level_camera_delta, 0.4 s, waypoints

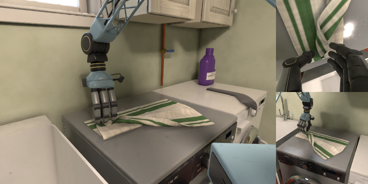R -138 277 621, 9 98 -19, 40 -21 -89, 40, tips 0 -33 176, 30 31 178, 0 31 178, -30 31 178. Camera 326, 0 28 96, 100 0 0

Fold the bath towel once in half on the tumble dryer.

R487479511509500504501t500500500i500500500m500500500r500500500
